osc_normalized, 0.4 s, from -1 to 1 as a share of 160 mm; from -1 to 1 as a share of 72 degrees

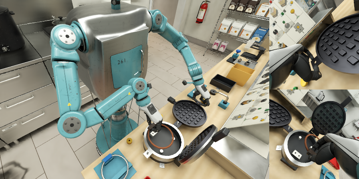R 382 -65 930, 0 0 -100, 100 -1 0, 12, tips 15 34 124, 20 61 125, 4 62 125. L 448 323 858, 2 0 -100, -100 1 -2, 14, tips 18 -27 106, 17 -67 108, 6 -45 63. Base. Camera 578 -392 1495, -53 52 -67, 68 73 4

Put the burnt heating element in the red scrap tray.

[0.094, -0.543, 0.022, -0.004, 0.018, -0.003, 1.00, 0.000, 0.000, 0.000, 0.000, 0.000, 0.000, 0.000, 0.000, 0.000, 0.000, 0.000, 0.000, 0.000, 0.000, 0.000, 1.00, 0.000, 0.000, 0.000, 0.000, 0.000, 0.000, 0.000, 0.000, 0.000, 0.000, 0.000, 0.000]
